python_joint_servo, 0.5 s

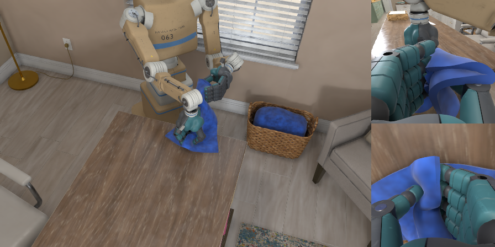R joints 72 15 40 16 -107 158, 722 -212 809, -2 -2 -100, -86 -51 2, 18, tips 0 -32 181, 43 12 184, 14 12 184, -14 12 184, -43 12 184. L joints 29 -1 109 60 -70 50, 601 -55 947, 44 -88 -14, -89 -45 0, 0, tips 0 17 181, 43 -6 183, 14 -7 183, -14 -7 183, -43 -6 183. Torso joints 367. Camera 1728 -751 2145, -61 31 -73, 45 89 0
right.servo_j([1.263, 0.259, 0.696, 0.282, -1.871, 2.753])
right.gripper.move(0.018)
right.move_thumb(0.000, -0.032, 0.181)
right.move_index(0.043, 0.012, 0.184)
right.move_middle(0.014, 0.012, 0.184)
right.move_ring(-0.014, 0.012, 0.184)
right.move_little(-0.043, 0.012, 0.184)
left.servo_j([0.498, -0.012, 1.894, 1.042, -1.221, 0.864])
left.gripper.move(0.000)
left.move_thumb(0.000, 0.017, 0.181)
left.move_index(0.043, -0.006, 0.183)
left.move_middle(0.014, -0.007, 0.183)
left.move_ring(-0.014, -0.007, 0.183)
left.move_little(-0.043, -0.006, 0.183)
torso.move(0.367)

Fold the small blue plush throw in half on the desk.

right.servo_j([1.264, 0.257, 0.679, 0.279, -1.862, 2.751])
right.gripper.move(0.000)
right.move_thumb(0.000, -0.017, 0.178)
right.move_index(0.043, 0.002, 0.182)
right.move_middle(0.014, 0.002, 0.182)
right.move_ring(-0.014, 0.002, 0.182)
right.move_little(-0.043, 0.002, 0.182)
left.servo_j([0.499, -0.011, 1.893, 1.043, -1.221, 0.864])
left.move_thumb(0.000, -0.009, 0.168)
left.move_index(0.043, 0.004, 0.179)
left.move_middle(0.014, 0.004, 0.179)
left.move_ring(-0.014, 0.004, 0.179)
left.move_little(-0.043, 0.004, 0.179)
